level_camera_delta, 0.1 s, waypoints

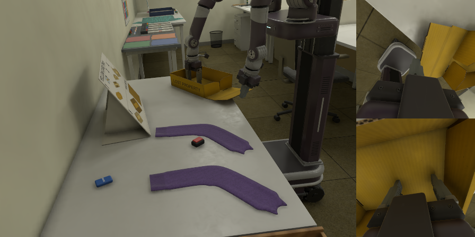R 47 541 1530, 0 100 0, -60 0 80, 79. L 264 524 1241, -19 95 26, -57 -33 75, 0. Base. Camera 556, -4 45 89, 100 8 0

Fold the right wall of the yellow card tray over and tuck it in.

R501512500500499500501 L493483505489500491501 B500500500
